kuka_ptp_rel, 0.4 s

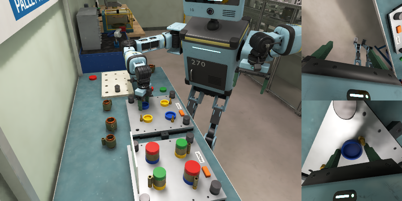R joints 108 39 -92 96 -94 86 -40, 518 -197 926, 0 0 -100, -99 -13 0, 72. L joints -6 123 45 123 121 -85 52, 373 294 1127, 0 0 -100, 0 -100 0, 110. Torso joints 446. Base. Camera 1296 372 1589, -69 -46 -55, -55 83 0

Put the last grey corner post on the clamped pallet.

R: PTP_REL {A1 2.40, A2 0.23, A3 1.56, A4 0.57, A5 2.19, A6 2.86, A7 0.15}
